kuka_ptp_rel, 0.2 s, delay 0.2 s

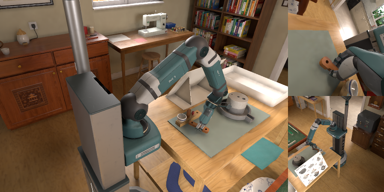R joints 3 50 95 65 151, 491 -19 832, 7 29 -96, -93 -34 -17, 17, tips 16 31 124, 22 62 125, 4 64 125. Torso joints 653. Base. Camera -245 -521 1593, 47 69 -56, 83 -55 1

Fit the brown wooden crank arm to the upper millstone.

PTP_REL {A1 -0.40, A2 -0.53, A3 -0.84, A4 -2.87, A5 -11.15}
GRIP(2.1)
